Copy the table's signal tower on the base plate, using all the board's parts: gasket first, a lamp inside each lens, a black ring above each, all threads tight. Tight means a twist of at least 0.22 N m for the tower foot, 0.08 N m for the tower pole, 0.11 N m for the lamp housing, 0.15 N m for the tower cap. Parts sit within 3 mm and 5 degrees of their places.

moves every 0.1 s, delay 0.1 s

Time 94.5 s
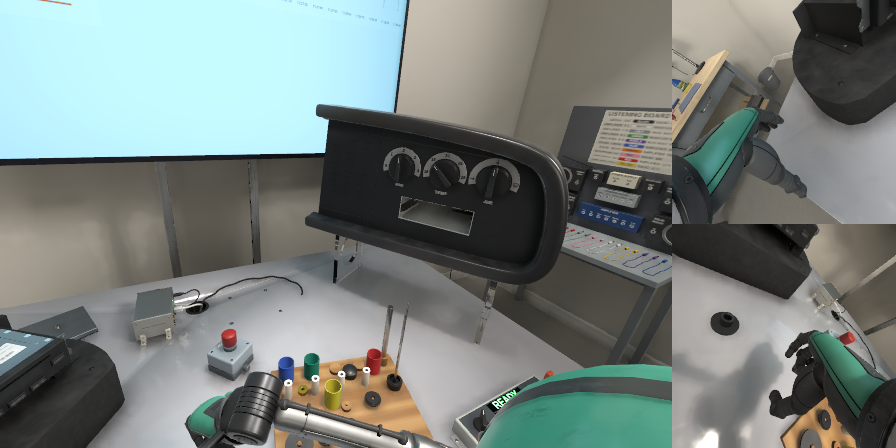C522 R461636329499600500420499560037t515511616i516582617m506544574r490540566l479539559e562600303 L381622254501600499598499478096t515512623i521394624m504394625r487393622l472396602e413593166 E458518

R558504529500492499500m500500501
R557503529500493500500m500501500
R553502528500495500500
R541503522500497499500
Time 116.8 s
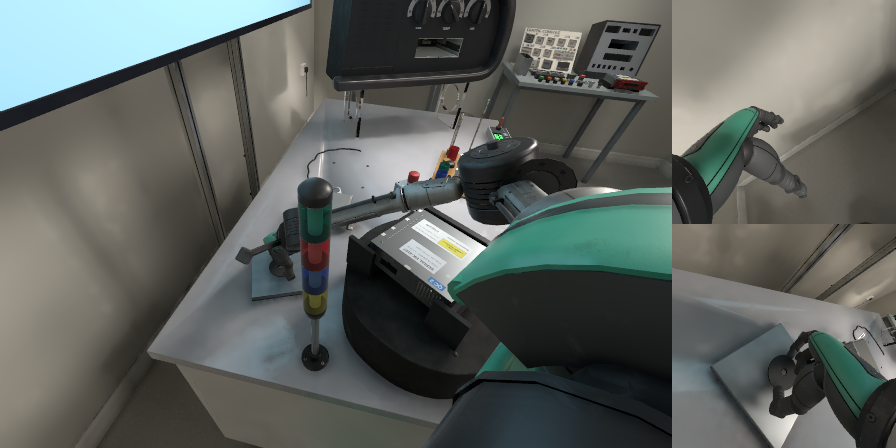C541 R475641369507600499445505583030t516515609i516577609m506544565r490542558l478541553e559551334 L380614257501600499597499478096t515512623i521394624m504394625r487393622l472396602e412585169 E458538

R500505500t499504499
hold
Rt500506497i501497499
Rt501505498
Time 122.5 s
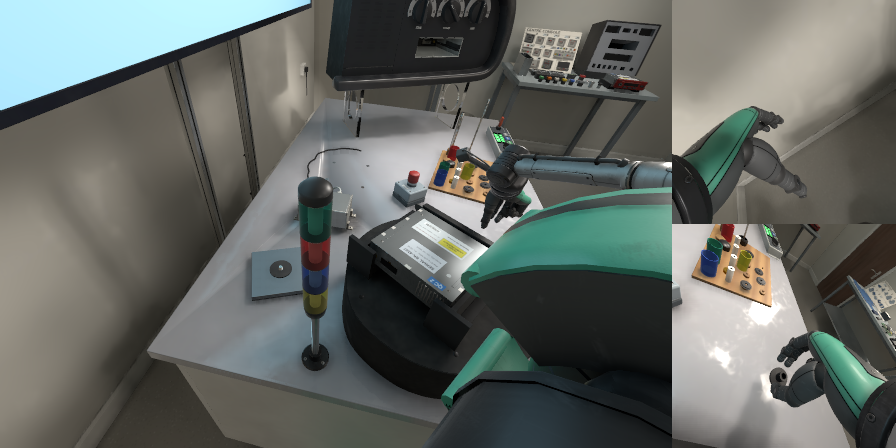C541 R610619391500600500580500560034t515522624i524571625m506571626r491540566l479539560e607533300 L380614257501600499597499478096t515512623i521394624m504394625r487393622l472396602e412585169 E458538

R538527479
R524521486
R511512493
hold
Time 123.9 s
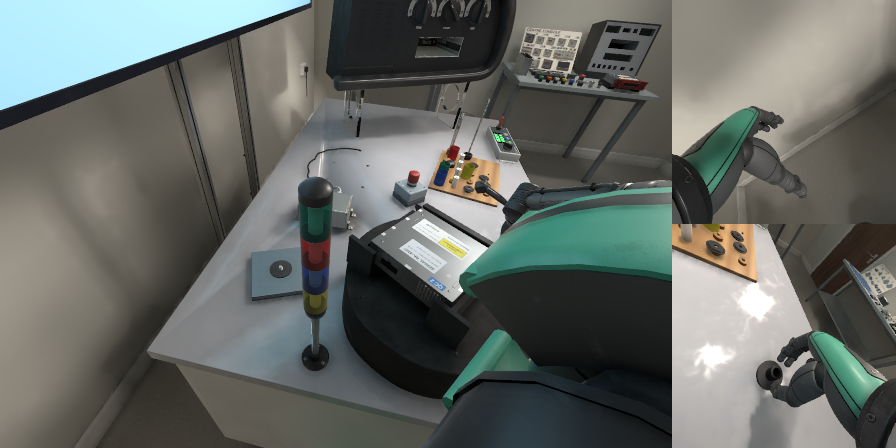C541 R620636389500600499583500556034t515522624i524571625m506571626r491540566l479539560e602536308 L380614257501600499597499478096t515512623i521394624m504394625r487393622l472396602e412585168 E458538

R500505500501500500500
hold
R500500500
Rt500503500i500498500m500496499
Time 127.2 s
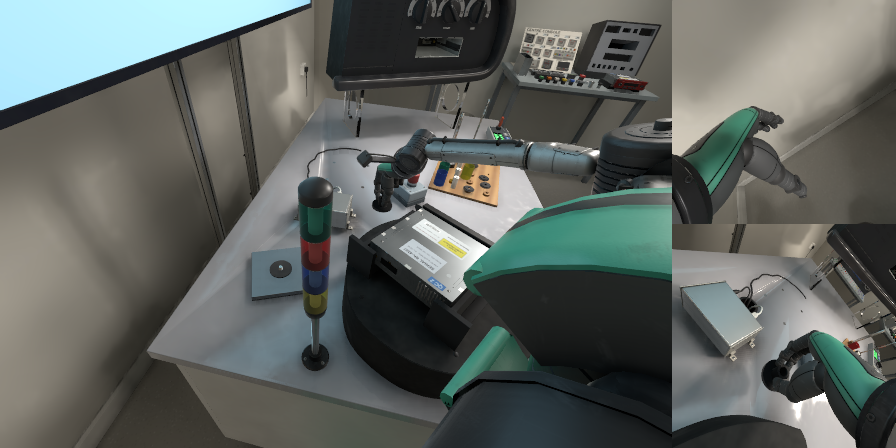C541 R532614406501600500475500597016t515531624i524562625m506562625r490543556l478542551e589538321 L380614257501600499597499478096t515512623i521394624m504394625r487393622l472396602e412585169 E458538

R438507466499475501500
R440508465500477501500
R442513461499479500500
R442513461500480501500
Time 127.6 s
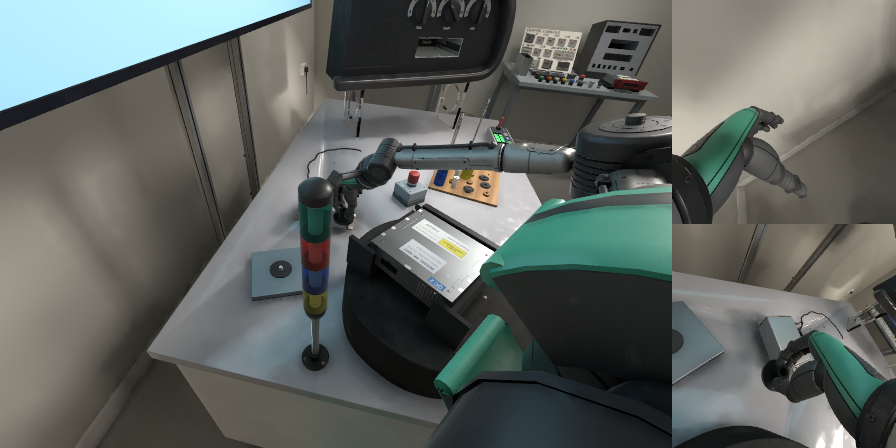C541 R510617394501600501446500584016t515531624i524562625m506562625r490543556l478542551e585538324 L380614257501600499597499478096t515512623i521394624m504394625r487393622l472396602e412585169 E458538

R444515461499481501500
R448516463500482501500e473505514
R459516470500488500500e475504512
R471512479
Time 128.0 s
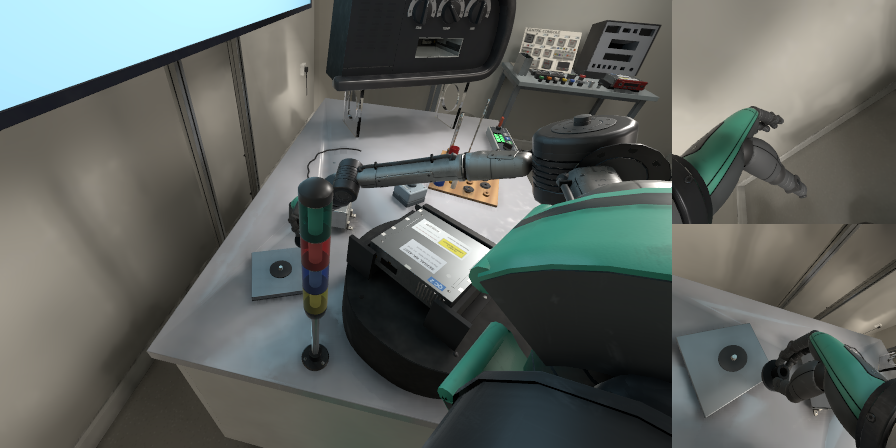C541 R484624377500600500424500565016t515531624i524562625m506562625r490543556l478542551e573540331 L380614257501600499597499478096t515512623i521394624m504394625r487393622l472396602e412585169 E458538

R486508489
hold
R501500500
hold
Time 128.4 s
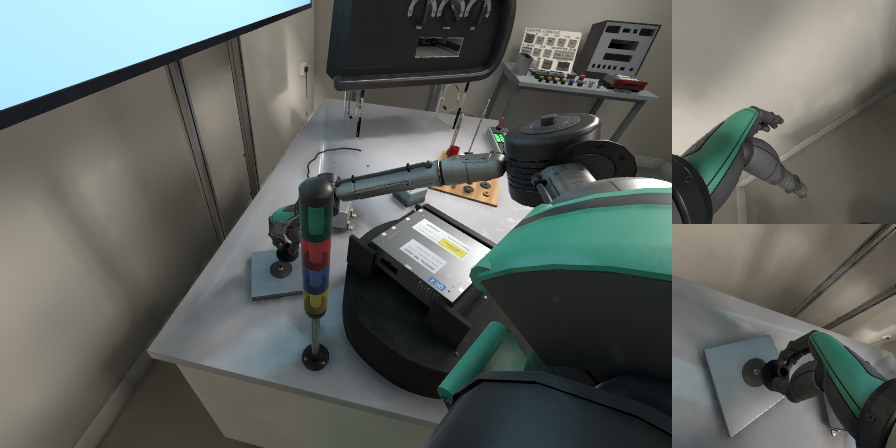C541 R479626373500600501423500563016t515531624i524562625m506562625r490543556l478542551e570542332 L380614257501600499597499478096t515512623i521394624m504394625r487393622l472396602e412585168 E458538

hold
hold
R494505493
R490510487
R489514485
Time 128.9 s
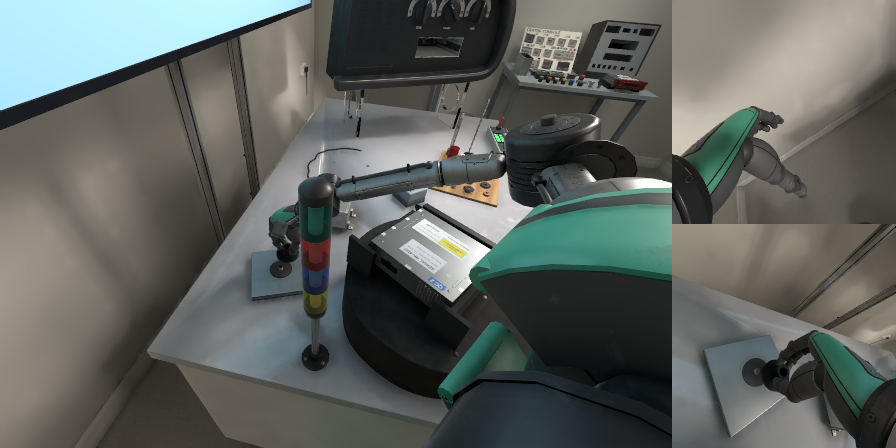C541 R478628371500600500423500563016t515531624i524562625m506562625r490543556l478542551e569543332 L380614257501600499597499478096t515512623i521394624m504394625r487393622l472396602e412585168 E458538

R493513490
R496511495
R499507499
R500503500
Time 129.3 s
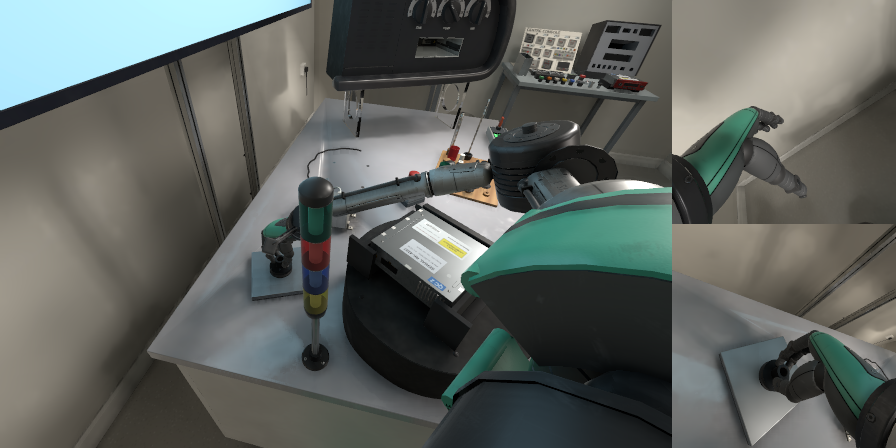C541 R475633368500600501423500563016t515531624i524562625m506562625r490543556l478542551e566545333 L380614257501600499597499478096t515512623i521394624m504394625r487393622l472396602e412585169 E458538

hold
hold
R500502499499521500500
R500502499499544500500
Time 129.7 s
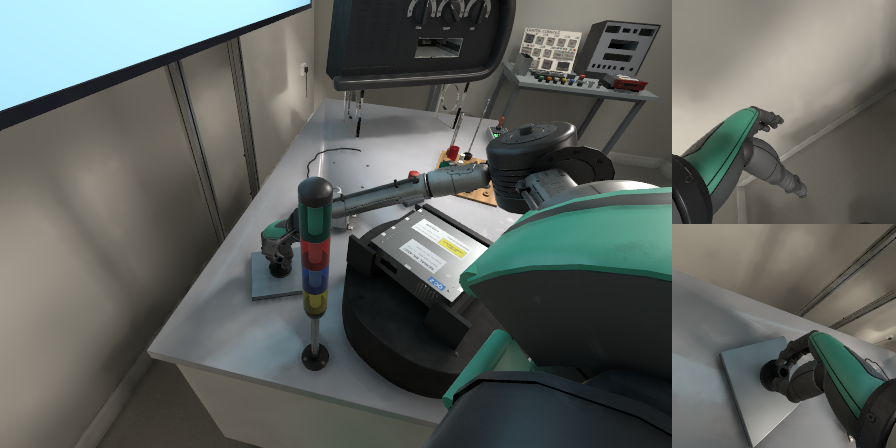C541 R475633368500600500424500565016t515531624i524562625m506562625r490543556l478542551e566546333 L380614257501600499597499478096t515512623i521394624m504394625r487393622l472396602e412585169 E458538

R499502499500557500500
R499502499501560499500
R499502499501560499500
R499502499500560499500
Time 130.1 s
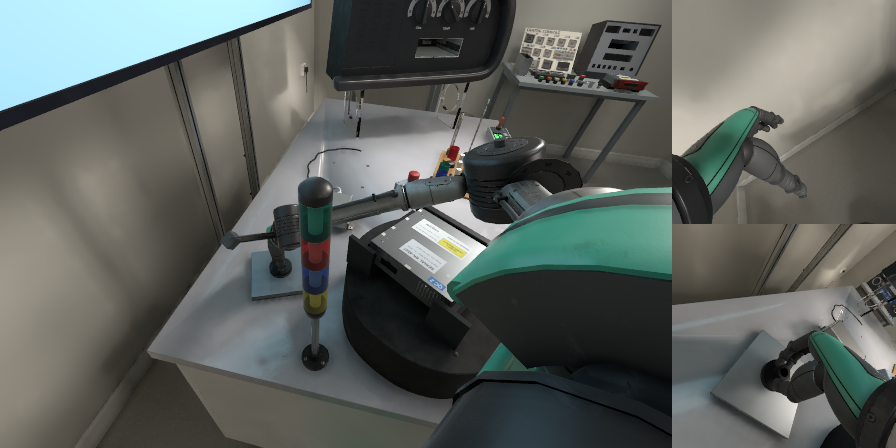C541 R475633368499600500491500600016t513531624i524562625m506563625r490543556l478542551e554553334 L380614257501600499597499478096t515512623i521394624m504394625r487393622l472396602e412585169 E458538

R499502499500561499500e448516499
R499501499500561498500e445511496
R499499499500561498500
R498497499499559499500
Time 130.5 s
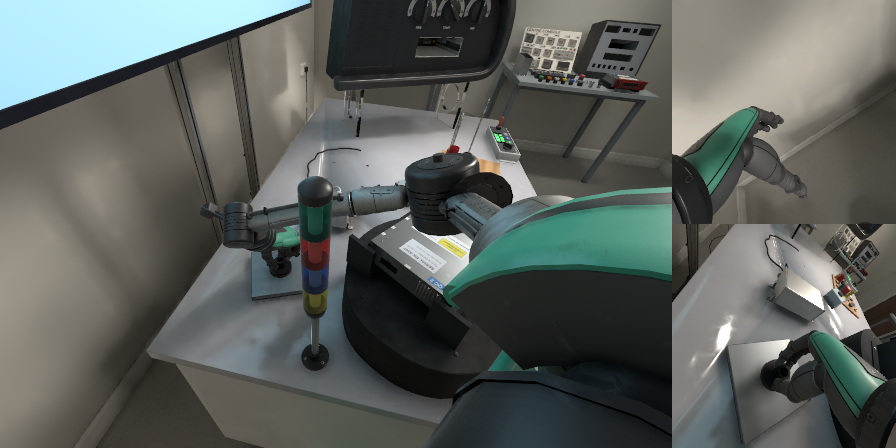C541 R475633368500600500568500573016t513531624i524562625m506563625r490543556l478542551e534559332 L380614257501600499597499478096t515512623i521394624m504394625r487393622l472396602e412585169 E458538

R499497498499541500500
R499497498500518500500t503511497i499495498m500491496
hold
hold
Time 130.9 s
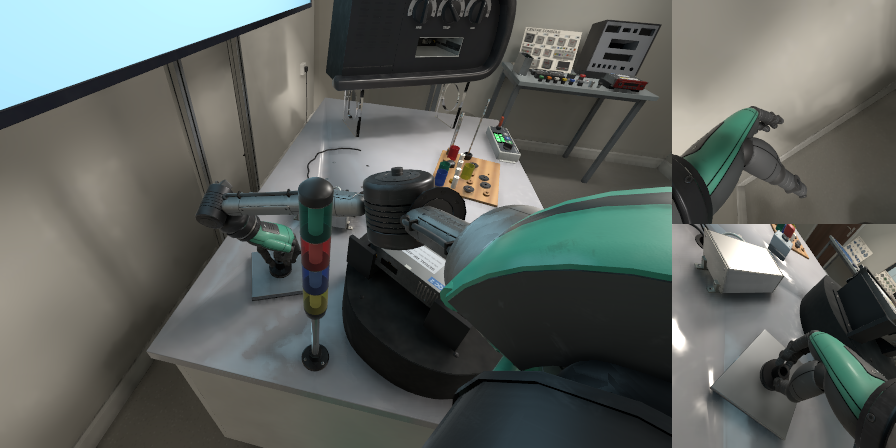C541 R475633368500600500594500534016t514532624i524563625m506564626r490543556l478542551e526561330 L380614257501600499597499478096t515512623i521394624m504394625r487393622l472396602e412585168 E458538

hold
Rt501509497m500493497
Rt500503499i499498499m500497499
Rt500499500i500501500m500501500
Rt500499500i500501500m500501500
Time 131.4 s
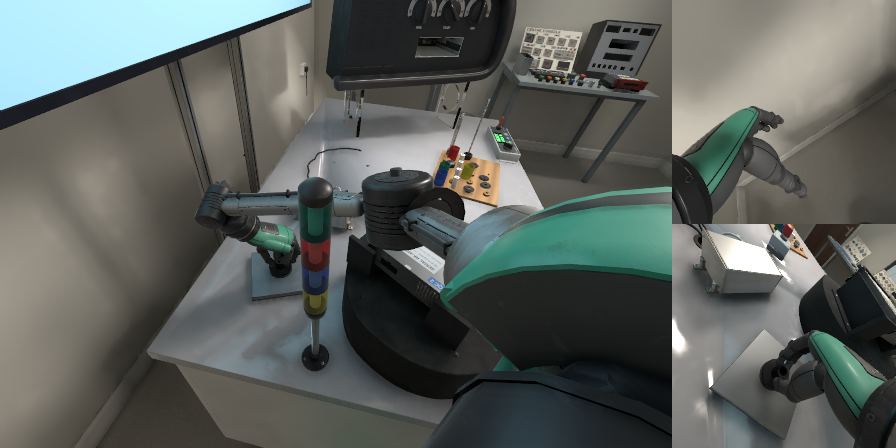C541 R475633368500600500594500534018t515531624i524564625m506565626r490543556l478542551e526561330 L380614257501600499597499478096t515512623i521394624m504394625r487393622l472396602e412585168 E458538

Rt500498500i500501500m500501500
R499499499t500497500i500501500m500501500
Rt500496500i500503499m500503499
Rm500503499
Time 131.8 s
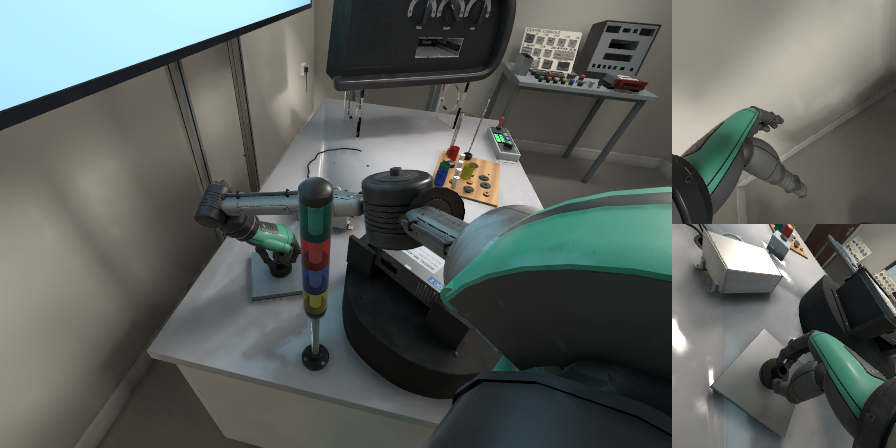C541 R474632368500600500594500534025t515528624i524567625m506568626r490543556l478542551e526561330 L380614257501600499597499478096t515512623i521394624m504394625r487393622l472396602e412585168 E458538

Rt500498500i499502500
hold
R500499500500498500500t500499500i500499500r500498504l500499501
R500500500500479500500t500499500i500499500m500499500l501498505e514493506
R501500500500457500500r500498507l500499504
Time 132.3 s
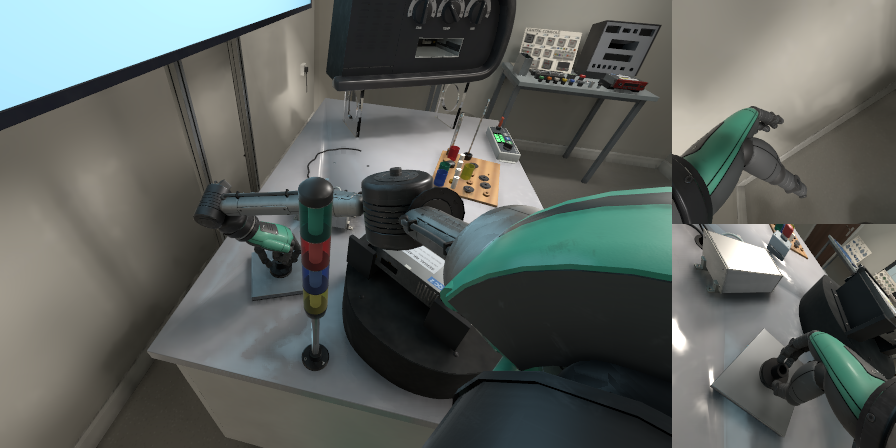C541 R474632368500600500593500537028t515526624i524569625m506570625r490542558l478541552e528560331 L380614257501600499597499478096t515512623i521394624m504394625r487393622l472396602e412585168 E458538

R502501499500444500500l500500503
R502501498499441500500r500500502l500500502e548485509
R502501499499440500500r500500502l501499503
R502500499500440501500r500500502
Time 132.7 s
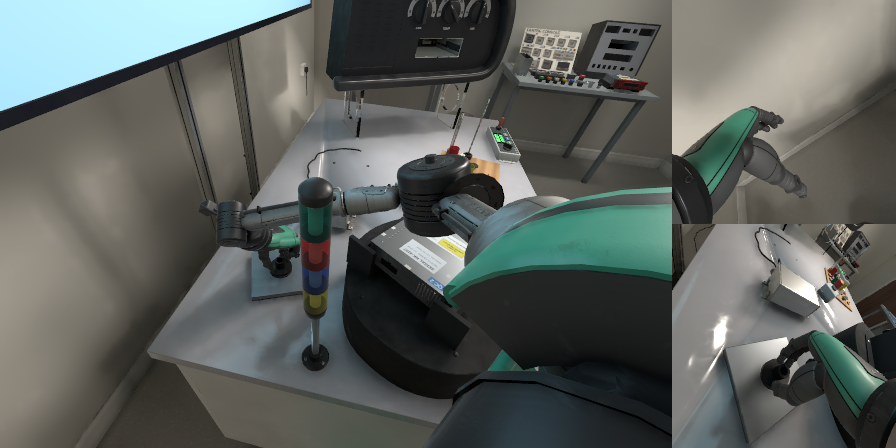C541 R474633368501600500540500592028t514526624i524569625m506569625r490541563l478540557e546555335 L380614257501600499597499478096t515512623i521394624m504394625r487393622l472396602e412585169 E458538

R501500500500441501500l500500502e549482498
R502500500499441501500t501501500i500499500m500498500r500500502
R502501500499441501500t501506500i500493500m500495500l500500501
R502501501499443501500t500504500e523480497
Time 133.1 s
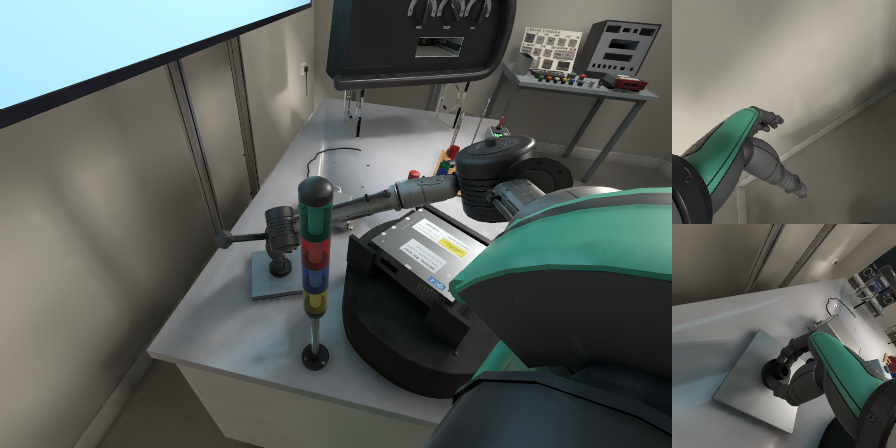C541 R475633367502600500459501591026t515526624i524568625m506568625r490540566l478539559e563548333 L380614257501600499597499478096t515512623i521394624m504394625r487393622l472396602e412585169 E458538

R501500502500461502500t500503500m501500500
R500498502t500503501i500501500m500501500
hold
Rt500504500
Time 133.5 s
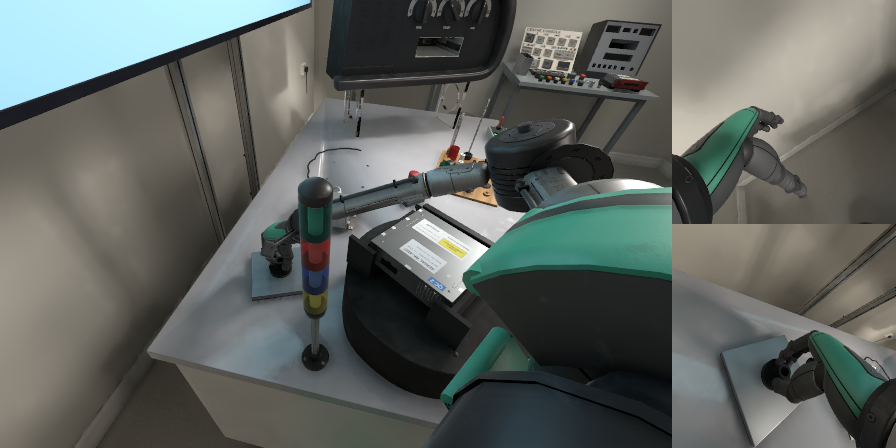C541 R475633367501600500423500564020t515531625i524564626m506567626r490540566l479539559e566544333 L380614257501600499597499478096t515512623i521394624m504394625r487393622l472396602e412585168 E458538

Rt500504498i500496499m500497499r500500499
R500500501500502500500t501509497i499493499m500494498r500500497l500500498
R499500500500517500500t501513495i499492498m500492497l501500497
R499500500500536500500m500494498r500500497e489509502
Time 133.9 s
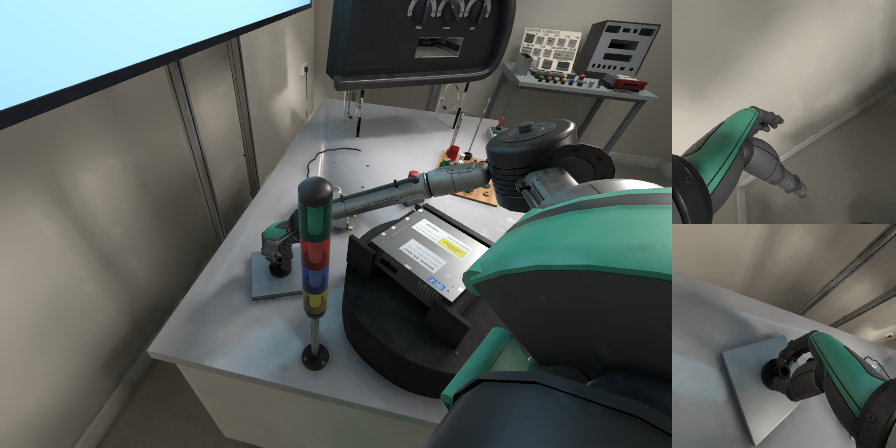C541 R475633368500600500425500566017t515532624i524563625m506565625r490540564l478539558e566545333 L380614257501600499597499478096t515512623i521394624m504394625r487393622l472396602e412585168 E458538

R499500500500549500500t502514496i499493498m500494498r500500497l501501497
R499499501501556499500t503513496r500500497e466512506
R498499501501559499500r500500497l500500498
R498499501501560499500r500500497l500500498
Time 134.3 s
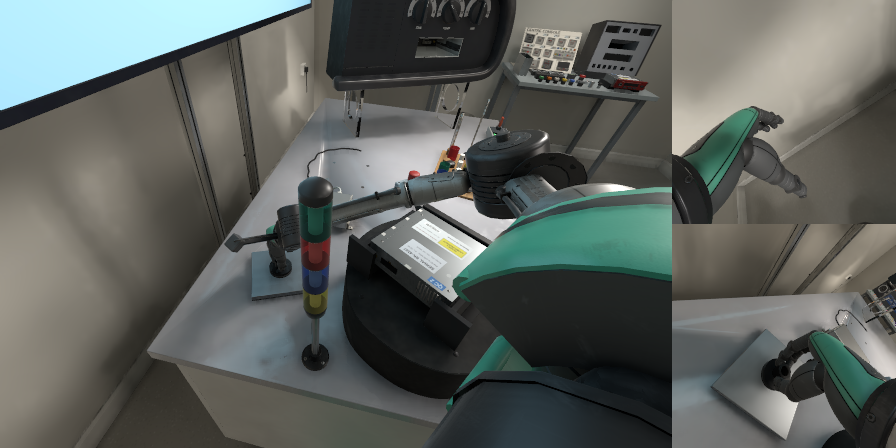C541 R475633368500600500484500599016t514533624i524562625m506565625r490540561l479540555e554550335 L380614257501600499597499478096t515512623i521394624m504394625r487393622l472396602e412585169 E458538

R498499501500561499500e449515500
R499499501500561499500r500501498l500501498
R498499501500560499500
R499499501500560499500e450514489
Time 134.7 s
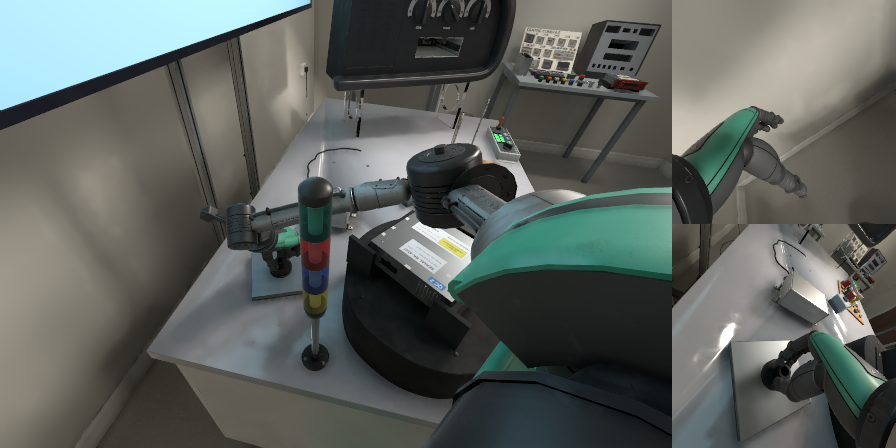C541 R474633368499600500563500577015t514533624i524561625m506565625r491541558l479541552e535557333 L381614257501600499597499478096t515512623i521394624m504394625r487393622l472396602e412585169 E458538

R499499500500548499500t502507498i499497499m500497499
R499499499500526499500t501500500i500499500m500499500r500499501l500500501
Rt500499500i500501500m500501500
Rt500498500i500501500
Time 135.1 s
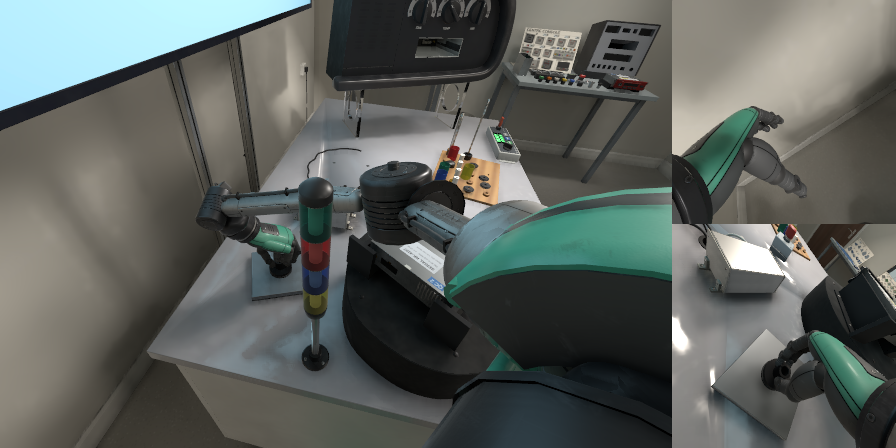C541 R474634368500600500594500534017t513532624i524563626m506566625r491541558l478541553e525559330 L380614257501600499597499478096t515512623i521394624m504394625r487393622l472396602e412585168 E458538

Rt501498500i500502500m500501500
Rt501497500i500502499m500502499
Rt500496500i499503499m500503499
Rt500497500i499503500
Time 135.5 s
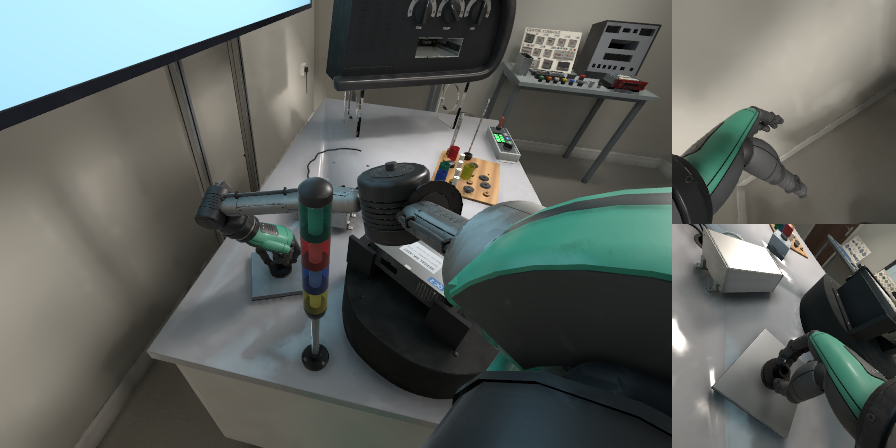C541 R474633368500600500594500534023t514529624i525565625m507569625r491540559l478541553e525559330 L380614257501600499597499478096t515512623i521394624m504394625r487393622l472396602e412585168 E458538

Rm500501500
Ri500501500m500498500
Rt500499500r500500501l500499501
Rt501498500r500500502l500500502
Rl500500503
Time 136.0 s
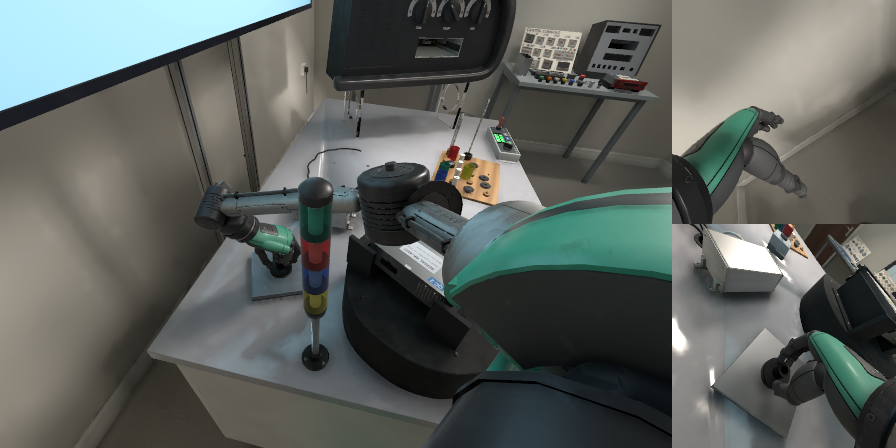C541 R474633368500600500594500534027t514526624i524568625m507568625r491540560l478540554e525559330 L380614257501600499597499478096t515512623i521394624m504394625r487393622l472396602e412585169 E458538

Rr500500502
Rr500500502
R500500501500487500500l500500501
R500500500500465500500r500500502
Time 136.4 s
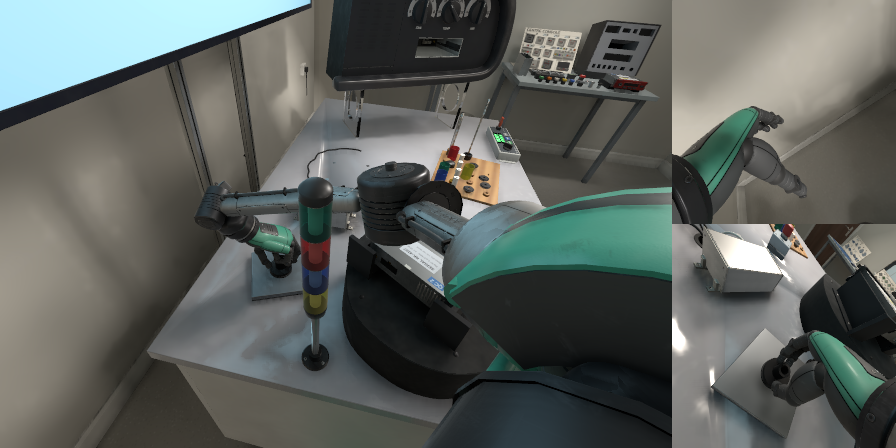C541 R474634368500600500592500539028t515525624i524568625m507568625r491540562l478540556e526559331 L380614257501600499597499478096t515512623i521394624m504394625r487393622l472396602e412585169 E458538

R501499499500448500500
R502499498499441500500m500500501l501499501e547483511
R502499499499440501500r500500501
R502500499499441501500r499500502
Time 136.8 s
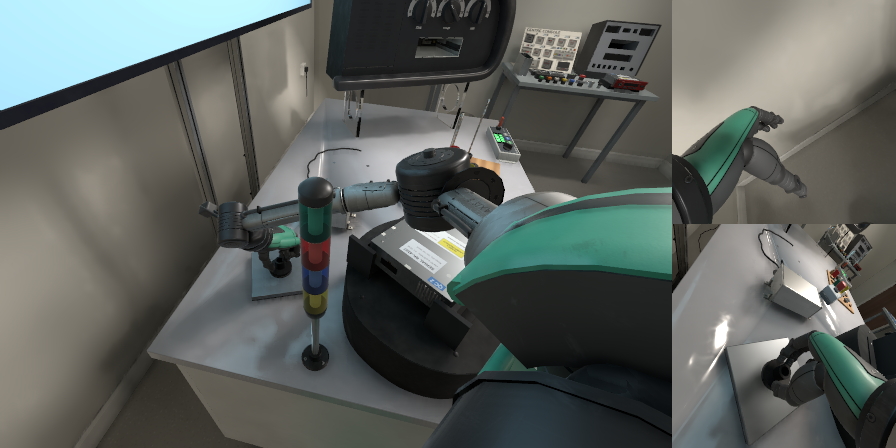C541 R474633368501600500538500593028t515525624i524568625m507569625r491540564l479540557e543553335 L380614257501600499597499478096t515512623i521394624m504394625r487393622l472396602e412585169 E458538

R502500499500441501500l500500501e550484499
R502500499500440501500l500500502
R502499500500441501500t500504501i500496501m500494500r500500501
R502499501499444501500t500509501i500491501e530484495
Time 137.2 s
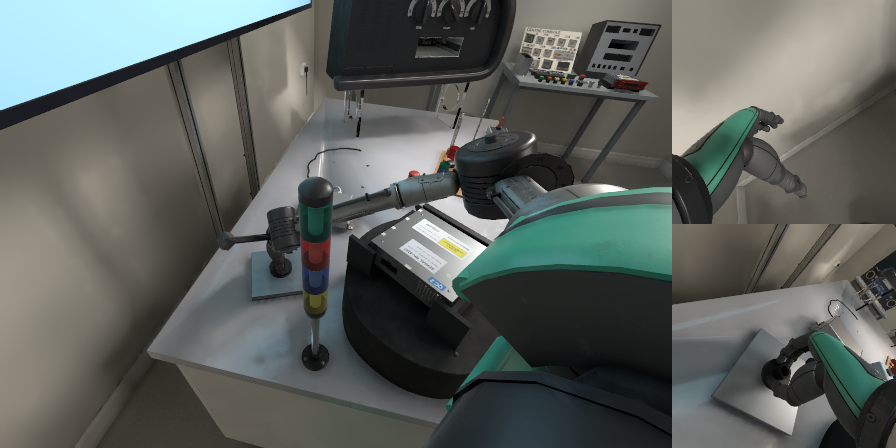C541 R475634367501600500457500590026t515526624i524567625m507567626r490540566l479540559e561548334 L380614257501600499597499478096t515512623i521394624m504394625r487393622l472396602e412585169 E458538

R501499501499453501500t500504500i500495500m500494499e516483498
R500499501500473502500t500505499i500499499m500499499
Rt501504498i499495498m500496498
Rt501510497i499492498m500495498r500501498l500500498
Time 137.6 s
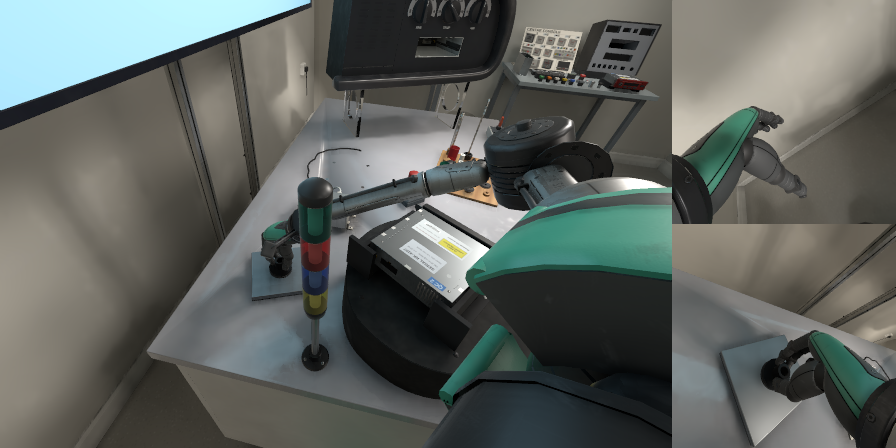C541 R475634367500600501423500563017t515532624i524564625m506564625r490540566l479540559e566544333 L380614257501600499597499478096t515512623i521394624m504394625r487393622l472396602e412585168 E458538

Rt501512497i499491498m500492498r500500497
Rt501513496m500492497r500500497l501500497
R499499500499506500500i498492498r500500497e498498501
R499499500500522500500r500500497l501501498
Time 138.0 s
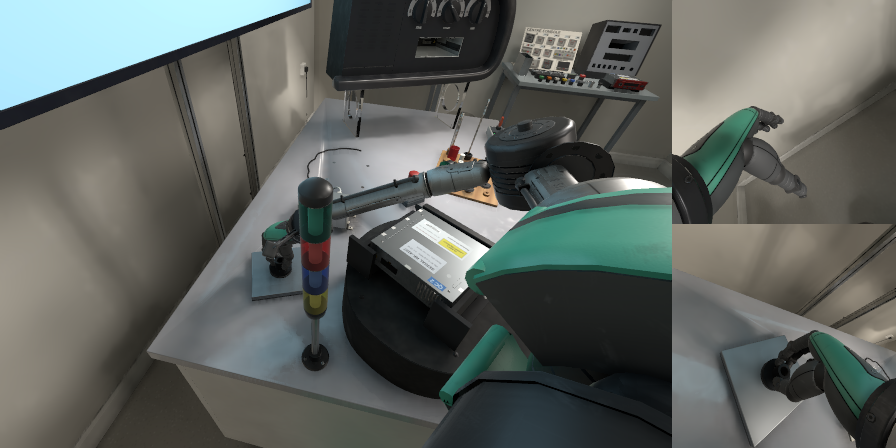C541 R475634368500600500424500565015t515532624i525562626m506563625r490540562l479540556e565543333 L380614257501600499597499478096t515512623i521394624m504394625r487393622l472396602e412585168 E458538

R498499499500536500500r500500497l500500498e487506503
R499499500500546500500
R498499500500553499500r500501497l500500498
R498499500501559499500e457513506
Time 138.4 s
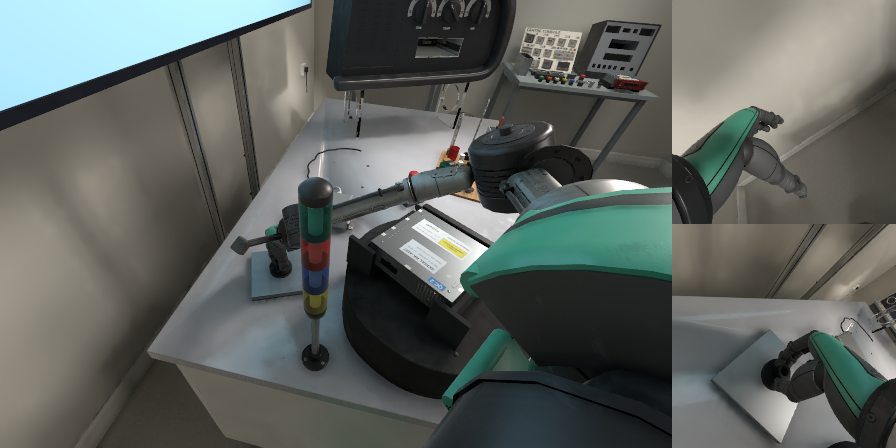C541 R475634368500600499473501596015t513532624i524561626m507564625r490540559l479540554e558547335 L380614257501600499597499478096t515512623i521394624m504394625r487393622l472396602e412585168 E458538

R498499500501561499500t504513496m499492497r500501498l500501498
R498499501501561499500
R498499501500561499500r500501498l500501498e448516495
R498499501500561499500
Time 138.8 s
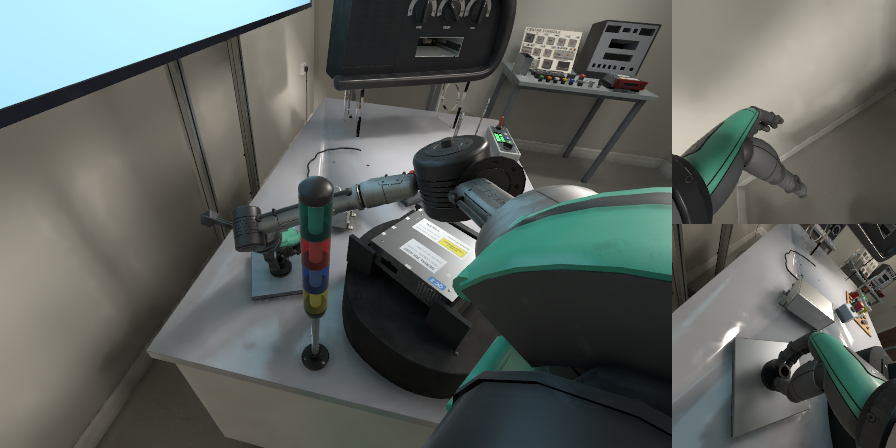C541 R475634368500600500554500584015t513532624i524561626m506564625r490541557l478541552e539553335 L380614257501600499597499478096t515512623i521394624m504394625r487393622l472396602e412585169 E458538

R498498501500561499500
R498499500500549499500t502507499i499497499m500496499
R498499500500526499500t501500500i501500500m500499500r500500501l500500501
Rt500499500i500501500m500501500
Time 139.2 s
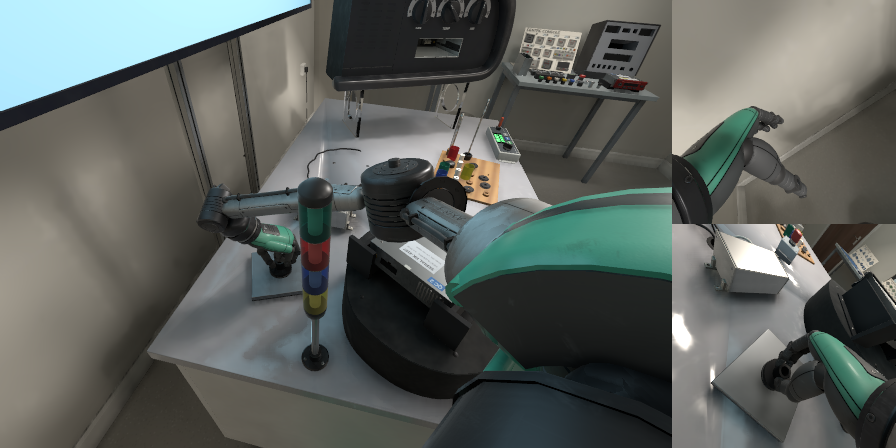C541 R474634368500600500594500535017t513532624i524562626m506565626r490542556l478541551e525559331 L380614257501600499597499478096t515512623i521394624m504394625r487393622l472396602e412585168 E458538

R499499499t500498500i500501500m500501499
Rt500497500i499502500m500501499
Rt500497500i499502500m500501500
R500499500500501500500t501495500i499506499m500503499r500498502l501498502
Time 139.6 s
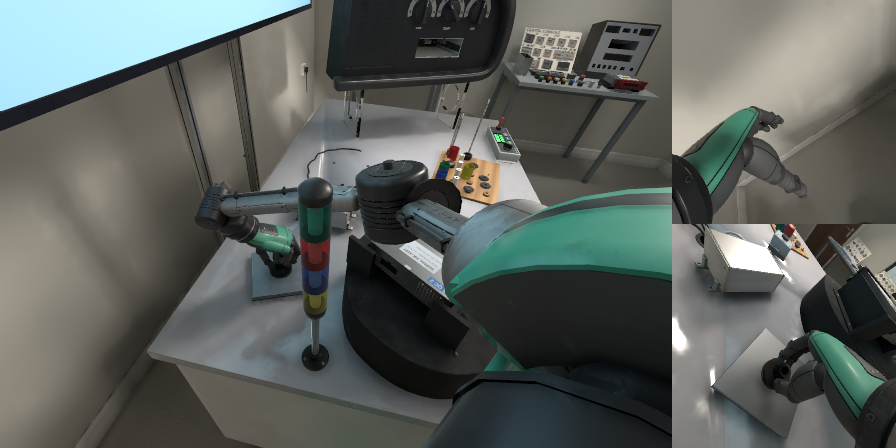C541 R474634368500600500594500535023t513529624i524565626m506568626r490542557l478541552e524559330 L380614257501600499597499478096t515512623i521394624m504394625r487393622l472396602e412585168 E458538

R500499500t502496500m500503499r500499504l500499503
Rl500500504
Ri501500500m500499500r500500502l500499503
Ri500499500r500501504l500500502
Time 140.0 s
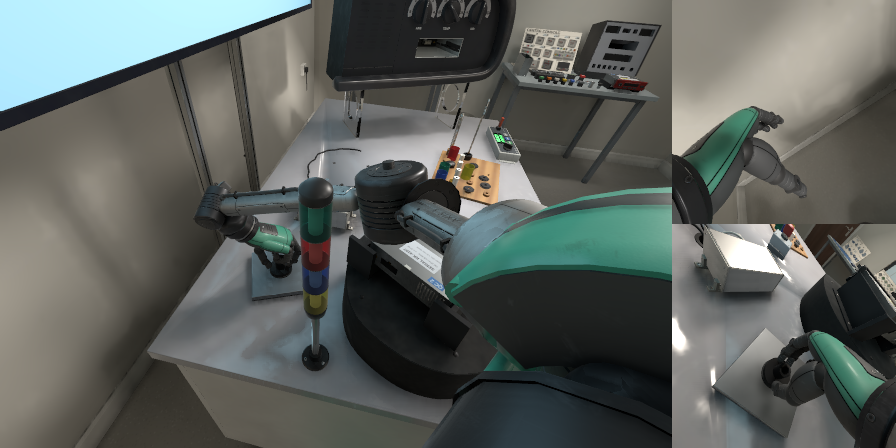C541 R474634368500600500594500534030t515525624i524570625m506570625r490541561l478540556e524559330 L380614257501600499597499478096t515512623i521394624m504394625r487393622l472396602e412585169 E458538

Rl500500502
Rl501500502
Rr500500502
hold
R500500500500487500500r500499501l500500501e509494505
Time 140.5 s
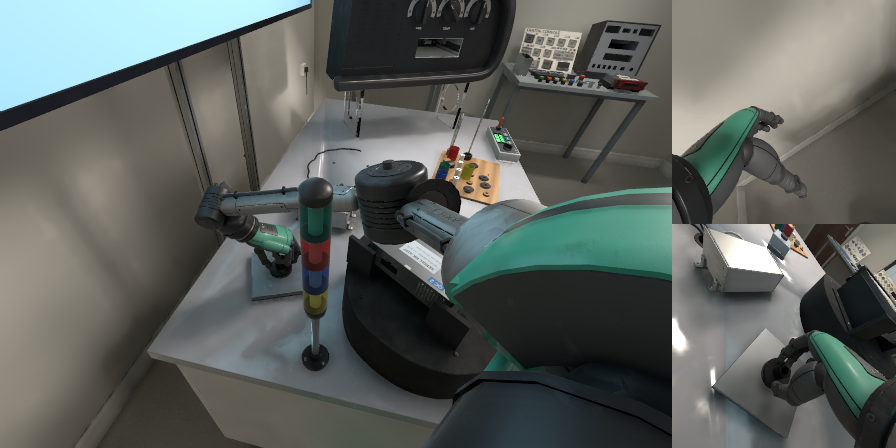C541 R474634368500600500594500534029t515525624i523569625m506569625r490541565l479540559e524559330 L380614257501600499597499478096t515512623i521394624m504394625r487393622l472396602e412585169 E458538

R501500499500465500500
R501500499500448501500
R502499498500442501500e546483510
R502499498499441500500
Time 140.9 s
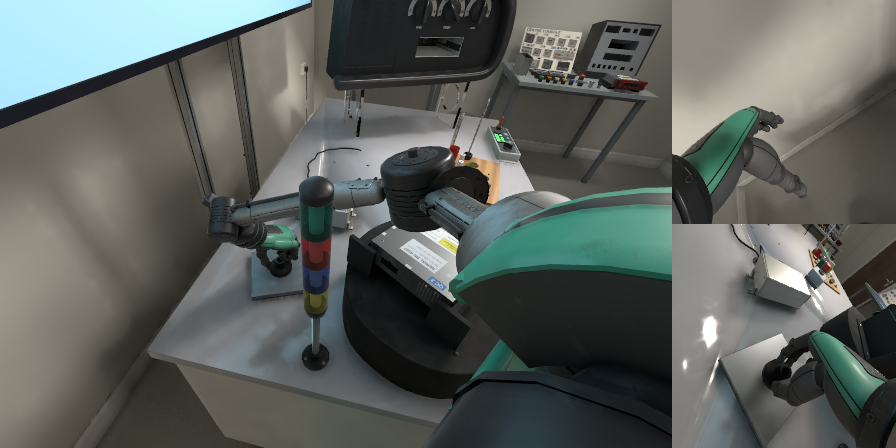C541 R474634368500600500557500582029t515525624i523569625m506569625r490540566l478540559e538554335 L380614257501600499597499478096t515512623i521394624m504394625r487393622l472396602e412585168 E458538

R502499498499440500500l500499500
R502501499500440501500e550485500
R502500500500440501500
R502500500499441501500t500504500i500495500m500495500
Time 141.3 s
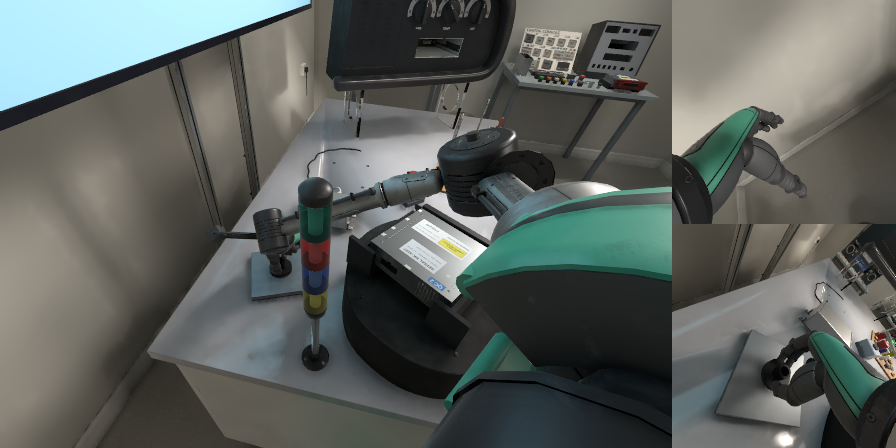C541 R475634367501600500477500597029t515525624i523569625m506569625r490540566l478539559e556547335 L381614257501600499597499478096t515512623i521394624m504394625r487393622l472396602e412585168 E458538

R501499500499441501500t500509500i500490500m500490500e530482495
R501499501500453502500t501503500i500499500m500499500e516480498
R500498502500475502500t501506498i500499499m500498498r500500498l501501498
Rt501509497i499497498m500497497r500500497
